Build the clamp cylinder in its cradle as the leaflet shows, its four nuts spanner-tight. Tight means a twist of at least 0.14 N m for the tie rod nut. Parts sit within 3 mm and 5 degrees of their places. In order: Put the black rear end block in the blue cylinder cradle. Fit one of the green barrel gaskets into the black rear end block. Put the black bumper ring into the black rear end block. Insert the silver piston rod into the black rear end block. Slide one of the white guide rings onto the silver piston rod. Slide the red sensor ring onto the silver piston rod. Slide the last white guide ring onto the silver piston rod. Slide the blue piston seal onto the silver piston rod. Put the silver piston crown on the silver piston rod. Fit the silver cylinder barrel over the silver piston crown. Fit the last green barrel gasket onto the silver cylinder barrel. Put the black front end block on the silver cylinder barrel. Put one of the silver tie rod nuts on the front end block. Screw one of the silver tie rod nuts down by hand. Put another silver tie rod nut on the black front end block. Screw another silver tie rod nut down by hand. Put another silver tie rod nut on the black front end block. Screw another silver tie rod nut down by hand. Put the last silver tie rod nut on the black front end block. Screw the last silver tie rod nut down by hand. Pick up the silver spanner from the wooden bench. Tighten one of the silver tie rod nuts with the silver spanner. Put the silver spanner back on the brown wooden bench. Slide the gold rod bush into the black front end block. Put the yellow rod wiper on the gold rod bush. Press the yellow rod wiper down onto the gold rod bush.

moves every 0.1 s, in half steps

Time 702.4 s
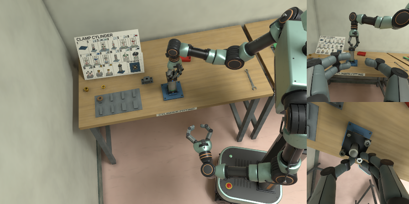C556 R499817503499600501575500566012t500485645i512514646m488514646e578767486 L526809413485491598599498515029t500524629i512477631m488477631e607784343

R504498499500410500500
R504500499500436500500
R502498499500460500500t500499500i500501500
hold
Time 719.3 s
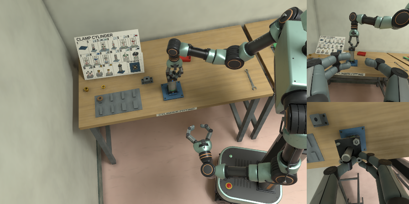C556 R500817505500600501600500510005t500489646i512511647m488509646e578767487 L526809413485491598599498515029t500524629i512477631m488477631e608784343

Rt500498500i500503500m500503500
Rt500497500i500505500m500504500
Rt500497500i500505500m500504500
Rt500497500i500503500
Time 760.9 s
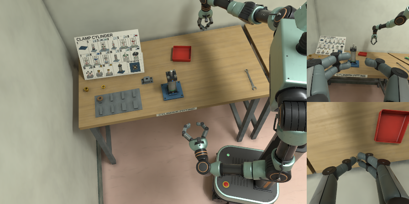C556 R554819603501600499400501494003t500488645i512507646m488508646e603748544 L521809416485491598599498515029t500524629i512477631m488477631e602784346

R462488452500490500500
R459486451501490502500
R457488449501490502500
R454490448500488500500
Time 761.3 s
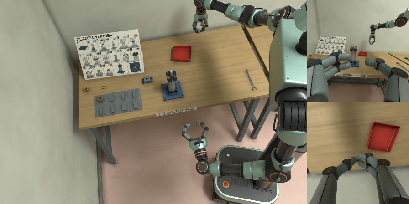C556 R545818593500600500401500487003t500488645i512507646m488508646e603752541 L521809416485491598599498515029t500524629i512477631m488477631e602784346

R454490446498488501500
R456490446498488501500
R458492447500488500500
R458492447500488500500
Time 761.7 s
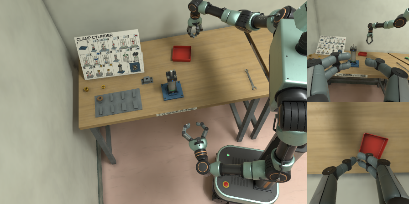C556 R536816583501600499403500478003t500488645i512507646m488508646e599755536 L521809416485491598599498515029t500524629i512477631m488477631e602784346

R457492443500488500500
R455492444500488500500
R452490442500488500500
R455490444500490500500
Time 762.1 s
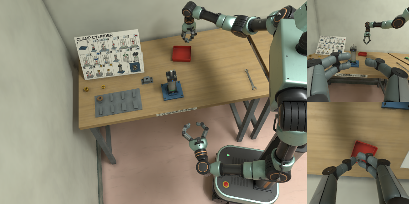C556 R526815571501600499405501469003t500488645i512507646m488508646e593758531 L521809416485491598599498515029t500524629i512477631m488477631e602784346

R456488446500490500500
R456490447500488500500
R456490447500488500500
R456492447501488502500
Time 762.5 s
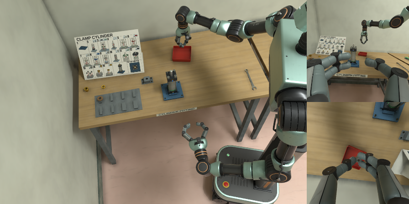C556 R516814561501600499408501462003t500488645i512507646m488508646e585759524 L521809416485491598599498515029t500524629i512477631m488477631e602784346

R456490447501488502500t500504499m500495498
R461490448500488500500
R461490448500488500500t500505498m500496499
R459490449500488500500
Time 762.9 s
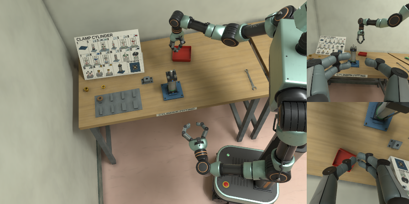C556 R508812551501600499411500454003t500488645i512507646m488508646e578759517 L521809416485491598599498515029t500524629i512477631m488477631e602784346

R459488449500488500500
R460490446500488500500
R461492444501488502500
R463496443501486502500
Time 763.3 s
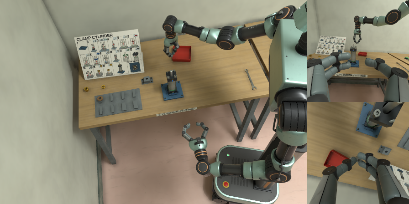C556 R497811539501600500416500446003t500489645i512507646m488508647e570757510 L521809416485491598599498515029t500524629i512477631m488477631e602784346

R466498440500486500500
R471498436500486500500
R474498437500486500500
R480498441500486500500t500505498
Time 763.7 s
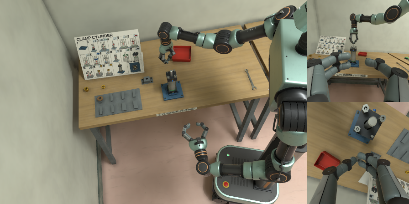C556 R491811527501600500422500438003t500489645i512507646m488508647e565755502 L521809415485491598599498515029t500524629i512477631m488477631e602784346

R487500443498488501500
R496500446499492503500
R508502457500496500500m500495498
R514504468500498500500t500506498i500497499
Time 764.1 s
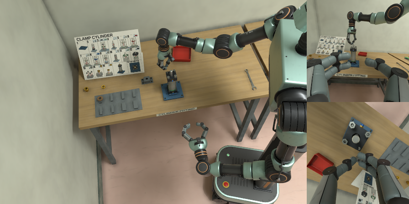C556 R489811516500600499426500433002t500489645i512507646m488508647e565757496 L521809415485491598599498515029t500524629i512477631m488477631e602784346

R515506478
R512508485
R508506493
hold
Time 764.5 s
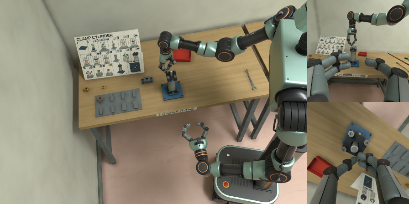C556 R491813512500600499426500432002t500489645i512508646m488508647e567760494 L521809415485491598599498515029t500524629i512477631m488477631e602784346

hold
hold
R502496499
hold
hold
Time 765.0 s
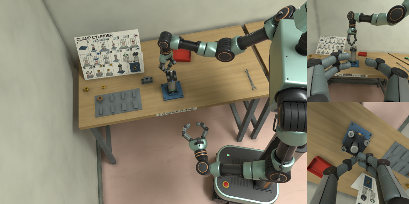C556 R491813512500600499426500432002t500489645i512508646m488508647e567760494 L521809415485491598599498515029t500524629i512477631m488477631e602784346

hold
hold
hold
R503500503
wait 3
R504496499500498500500
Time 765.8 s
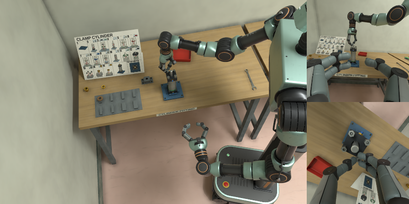C556 R491813513500600499426500432002t500489645i512508646m488508647e567760494 L521809415485491598599498515029t500524629i512477631m488477631e602784346

R504498501500494500500
R503498501500490500500
R503498501500486500500
R502496499500482500500
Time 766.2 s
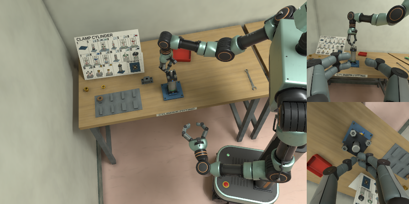C556 R491813513501600499430500429002t500489645i512508646m488508647e567760494 L521809415485491598599498515029t500524629i512477631m488477631e602784346

R504498499500478500500
R502498499500478500500
R502500499500478500500
R502498499500480500500
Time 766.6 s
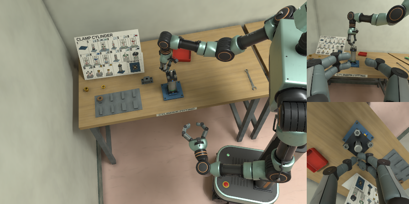C556 R491813513501600499442500419002t500489645i512508646m488508647e567760494 L521809415485491598599498515029t500524629i512477631m488477631e602784346

R503498497500480500500
R501498497500482500500
R502500499500488500500
R502500499501492502500
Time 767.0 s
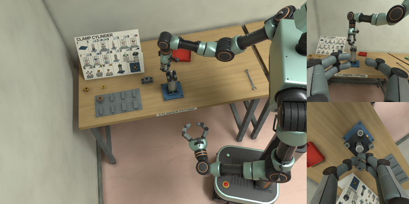C556 R491813513501600499453500411002t500489645i512508646m488508647e567760494 L521809415485491598599498515029t500524629i512477631m488477631e602784346

hold
hold
R503498501
R503500501
hold
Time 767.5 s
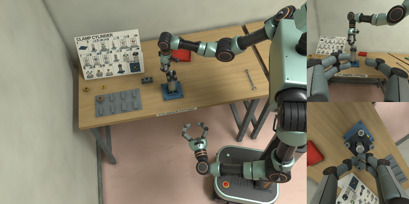C556 R491814513500600500456500410002t500489645i512508646m488508647e567760494 L521809415485491598599498515029t500524629i512477631m488477631e602784346

R504500501
hold
R504500499
hold
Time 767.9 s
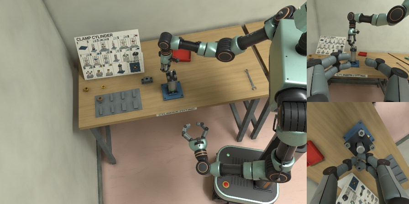C556 R491814513500600500456500410002t500489645i512508646m488508647e567760494 L521809415485491598599498515029t500524629i512477631m488477631e602784346

R502500499
R503500501
R503500501
R504502499
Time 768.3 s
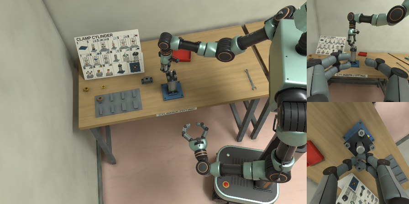C556 R491815513500600500456500410002t500489645i512508646m488508647e567760494 L521809415485491598599498515029t500524629i512477631m488477631e602784346

R504502499
hold
R503500501
R503502501
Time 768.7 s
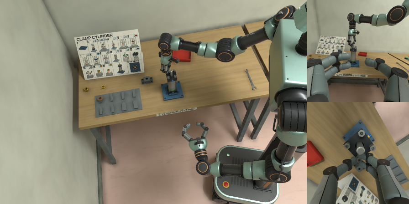C556 R491815513500600500456500410002t500489645i512508646m488508647e567761494 L521809415485491598599498515029t500524629i512477631m488477631e602784346

R500500500
hold
hold
hold
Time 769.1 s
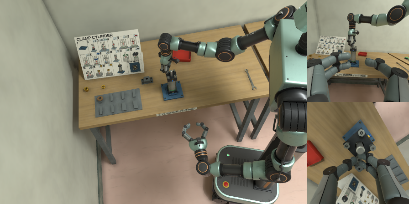C556 R491816513500600500456500410002t500489645i512508646m488508647e567760494 L521809415485491598599498515029t500524629i512477631m488477631e602784346

R502500499
hold
R504500501
R503500501
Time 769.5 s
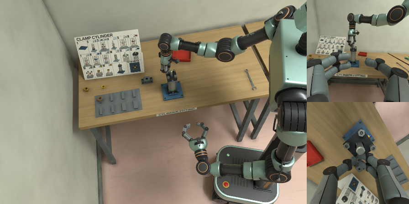C556 R491816513500600500456500410002t500489645i512508646m488508647e567760494 L521809415485491598599498515029t500524629i512477631m488477631e602784346

hold
hold
hold
R502500499
hold
hold
R502498499
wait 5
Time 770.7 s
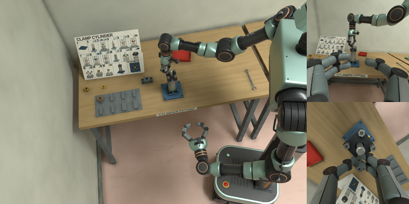C556 R491816513500600500456500410002t500489645i512508646m488508646e567760494 L521809415485491598599498515029t500524629i512477631m488477631e602784346

R502498499500516500500t500508497i500494498m500495498
R502498499500536500500m500494498
R502498499500564500500
R504498499500586500500
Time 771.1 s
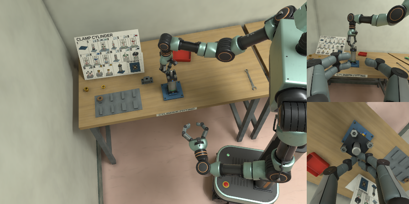C556 R491816513500600499429500430001t500489645i512507646m488508646e567760494 L521809415485491598599498515029t500524629i512477631m488477631e602784346

R504498499500598500500
R504498499500596500500
R502498499500578500500
R502498499500550500500t500506497i500496498m500496498
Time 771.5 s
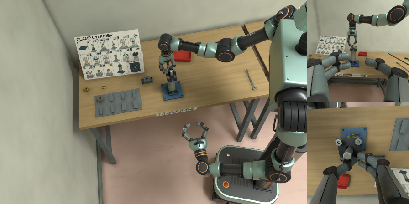C556 R491816512500600499402500479001t500489645i512507646m488508646e567761494 L521809415485491598599498515029t500524629i512477631m488477631e602784346

R503498501500524500500t500502499i500499499m500499499
R503498501500508500500t500499500i500501500m500501500
Rt500498500i500502500m500502500
Rt500497500i500504500m500503500
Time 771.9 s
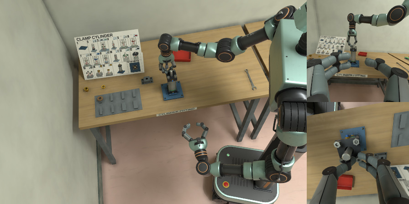C556 R490816511500600499400500490005t500487645i512508646m488509646e567761494 L521809415485491598599498515029t500524629i512477631m488477631e602784346

Rt500496500i500505500m500505500
hold
Rt500499500i500504500
R504498499500498500500m500501500
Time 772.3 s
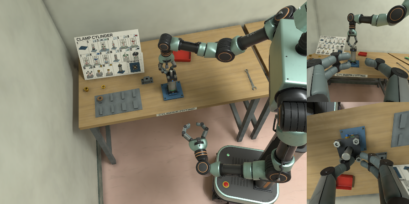C556 R490816512500600499401500490012t500484645i512513646m488514646e567761494 L521809415485491598599498515029t500524629i512477631m488477631e602784346

R504500499500486500500i500501500
R502502499500466500500i500501500m500501500
R502500499500436500500
R500498500500410500500
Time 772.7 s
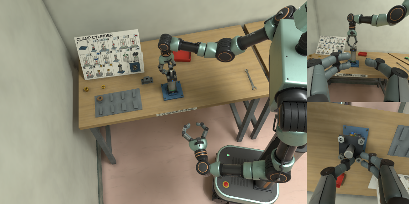C556 R491817512501600500409500458013t500484645i512514646m488514647e567760494 L521809415485491598599498515029t500524629i512477631m488477631e602784346

R503498501500398500500m500501500
R503498501500398500500
R503498501500420500500
R503498501500448500500
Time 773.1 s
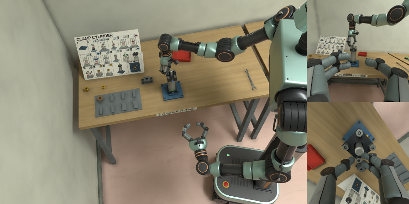C556 R491817513501600500453500412013t500484645i512514646m488515647e567760494 L521809415485491598599498515029t500524629i512477631m488477631e602784346

R503498501500476500500
Rt500499500
hold
Rt500504500i500497500m500496500
Rt500505500i500496500m500495500
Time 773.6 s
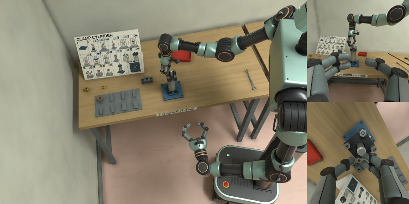C556 R491817513501600500458500409013t500484645i512514646m488515647e567760494 L521809415485491598599498515029t500524629i512477631m488477631e602784346

Rt500505500m500495500
Rt500505500i500496500m500495500
Rt500503500i500496500m500495500
Rt500499500i500495500m500499500
R502498499500502500500t500499500i500495500
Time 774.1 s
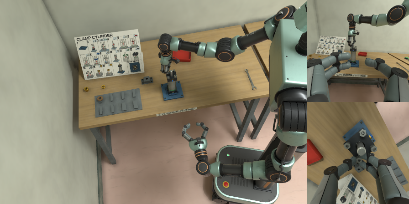C556 R491817513501600500458500409004t500489646i512510647m488509647e567760494 L521809415485491598599498515029t500524629i512477631m488477631e602784346

R502498499500514500500i500494499
R504498499500534500500t500505498i500498499m500496499
R504498499500564500500t500509497i500497498m500494498
R504498499500590500500
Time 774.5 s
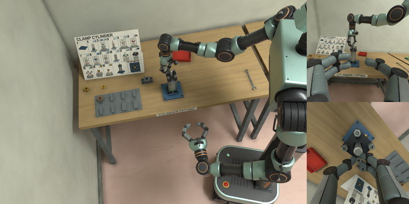C556 R491817513501600500437501422003t500488646i512508647m488509647e567760494 L521809415485491598599498515029t500524629i512477631m488477631e602784346

R504498499501604502500
R503498497501602502500t500508497i500495498m500494498
R501498497500580500500t500508496i500494497m500493497
R501498497500552500500t500507497i500495498m500494498
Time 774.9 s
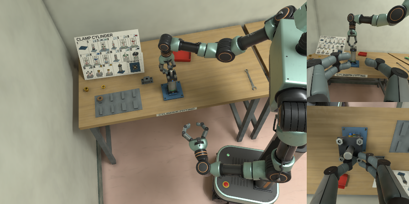C556 R491817512501600500402500480002t500490646i512508647m488509647e567760494 L521809415485491598599498515029t500524629i512477631m488477631e602784346

R502498499500524500500t500502499i500499499m500498499
Rt500499500i500501500m500501500
Rt500498500i500503500m500503500
Rt500497500i500504500m500504500
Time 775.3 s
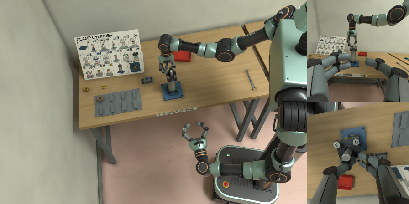C556 R490817511501600499400501490005t500488646i512509646m488510647e567760494 L521809415485491598599498515029t500524629i512477631m488477631e602784346

Rt500496500i500505500m500505500
Rt500496500i500506501m500505500
Rt500498500i500504501
Ri500502500
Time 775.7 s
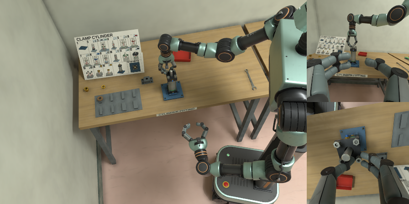C556 R490817512501600499400501490015t500484646i512515647m488515647e567760494 L521809415485491598599498515029t500524629i512477631m488477631e602784346

hold
R502498499500498500500
R502498499500486500500m500499500
R502498499500466500500
R504500501498436501500
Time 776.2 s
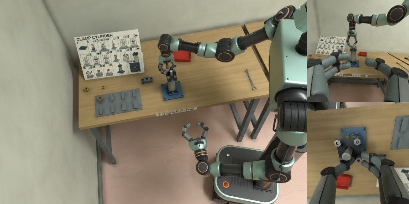C556 R490817512501600500402501479015t500484646i512515647m488515647e567760494 L521809415485491598599498515029t500524629i512477631m488477631e602784346

R503500501498410501500
R503498503501398502500
R501496504501400502500
R501498502500422500500
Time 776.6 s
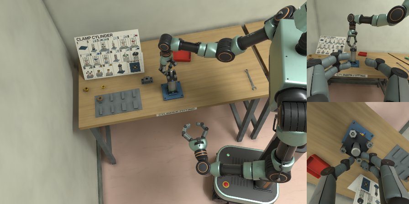C556 R491817513500600499438500422015t500484646i512515647m488515647e567761494 L521809415485491598599498515029t500524629i512477631m488477631e602784346

R500496500500448500500
R502498499500474500500
hold
hold
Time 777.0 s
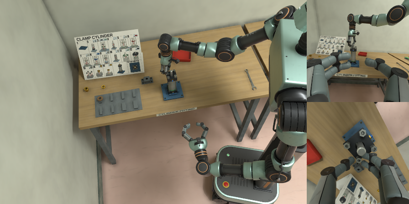C556 R491817513501600499459500409015t500484646i512515647m488515647e567760494 L521809415485491598599498515029t500524629i512477631m488477631e602784346

Rt500505500i500496500m500495500
Rt500506500i500495500m500494500
Rt500506500i500495500
Rt500506500i500495500m500494500
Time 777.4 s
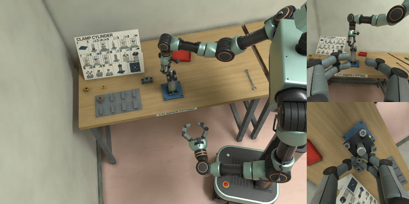C556 R491817513501600499458500409006t500488646i512512647m488510647e567760494 L521809415485491598599498515029t500524629i512477631m488477631e602784346

R503498501500502500500t500501500i500495500m500494500
R502496499500514500500t500501499i500494500m500499499
R504498499500534500500i500493499
R504498499500564500500t500508497i500497498m500495498
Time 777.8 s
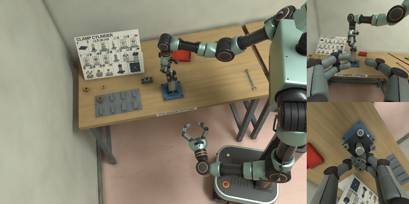C556 R491817513501600499448500414005t500488646i512509648m488509647e567760494 L521809415485491598599498515029t500524629i512477631m488477631e602784346

R506498498500590500500t500511496i500496497m500492497
R506498498500604500500
R505496496500602500500i500495497
R502498495500580500500t500510496i500494497m500492497
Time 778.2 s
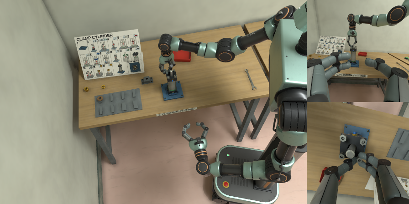C556 R491817512500600499409500459002t500490646i512510647m488508647e567761494 L521809416485491598599498515029t500524629i512477631m488477631e602784346

R501498497500552500500t500507497i500495498m500494498
R501498497500526500500t500502499i500499500m500498499
Rt500499500i500501501m500501500
Rt500498500i500503500m500502500
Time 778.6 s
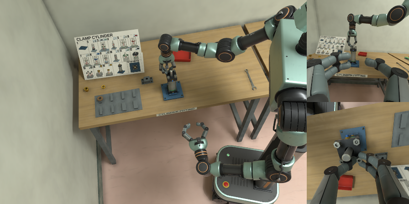C556 R491817512500600499400500491003t500489646i512510647m488509647e567761494 L521809415485491598599498515029t500524629i512477631m488477631e602784346

Rt500497500i500504500m500504500
Rt500496500i500505500m500505500
Rt500495499i500506500m500507499
Rt500497500i500503500m500504500
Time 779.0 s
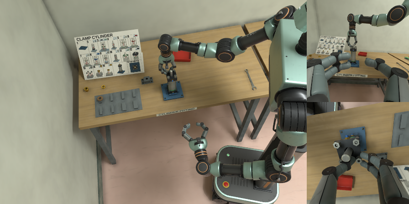C556 R490817511500600499400500490011t500486646i512514647m488513647e567761494 L521809415485491598599498515029t500524629i512477631m488477631e602784346

Ri500501500m500502500
hold
R503498501500498500500
R503498501500484500500t500501500
